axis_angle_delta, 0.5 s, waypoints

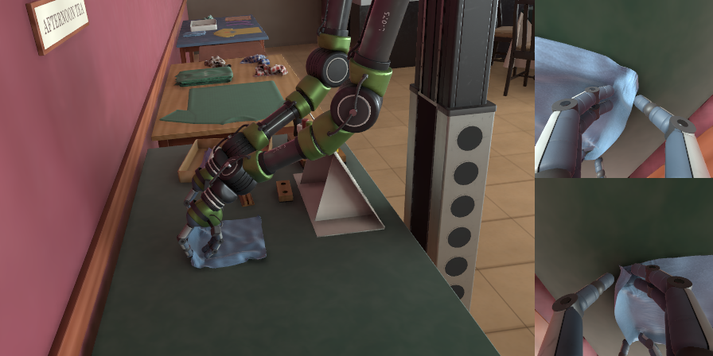R 553 -106 29, 26 7 -96, -96 10 -26, 25, tips 0 -23 146, 12 18 146, -12 21 147. L 563 73 32, 27 -7 -96, 93 30 24, 28, tips 0 23 146, 12 -22 146, -12 -22 146. Base. Camera 454 1189 743, -7 -90 -42, -99 11 -7

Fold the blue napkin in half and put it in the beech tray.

right position: 0.2 0.0 0.0; rotation: -0.13 -0.82 0.56 0.6; gripper: 3.0; thumb: 0.0 -0.2 0.0; index: 0.0 0.4 0.0; middle: 0.0 0.2 0.0
left position: 0.2 0.0 0.0; gripper: 3.0; thumb: 0.0 0.2 0.0; index: 0.0 -0.2 0.0; middle: 0.0 -0.1 0.0
base: 0.0 0.0 0.0
